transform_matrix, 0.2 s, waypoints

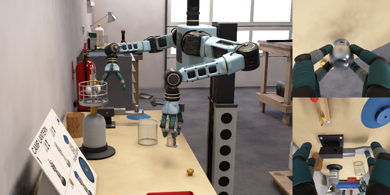R 461 -209 178, -1 42 -91, -100 -4 0, 112, tips 19 -66 131, 19 66 131, -19 66 131, -19 -66 131. L 202 484 129, 0 0 -100, -48 -88 0, 30, tips 20 23 130, 19 -23 131, -19 -21 131, -19 22 130. Base. Camera 369 1998 614, -4 -97 -22, -100 4 0
right matrix: 0.033 -0.999 -0.013 0.461 -0.907 -0.035 0.420 -0.209 -0.420 -0.002 -0.907 0.178; gripper: 0.112; thumb: 0.019 -0.066 0.131; index: 0.019 0.066 0.131; middle: -0.019 0.066 0.131; ring: -0.019 -0.066 0.131
left matrix: 0.878 -0.479 0.002 0.202 -0.479 -0.878 -0.002 0.484 0.003 0.000 -1.000 0.129; gripper: 0.030; thumb: 0.020 0.023 0.130; index: 0.019 -0.023 0.131; middle: -0.019 -0.021 0.131; ring: -0.019 0.022 0.130
base: 0.000 0.000 0.000

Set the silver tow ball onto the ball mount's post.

right matrix: 0.033 -0.999 -0.013 0.461 -0.906 -0.035 0.422 -0.209 -0.422 -0.002 -0.906 0.177
left matrix: 0.828 -0.561 -0.004 0.227 -0.561 -0.828 0.004 0.444 -0.006 -0.001 -1.000 0.169; gripper: 0.015; thumb: 0.019 -0.004 0.118; index: 0.019 0.018 0.107; middle: -0.019 0.017 0.108; ring: -0.019 -0.018 0.107
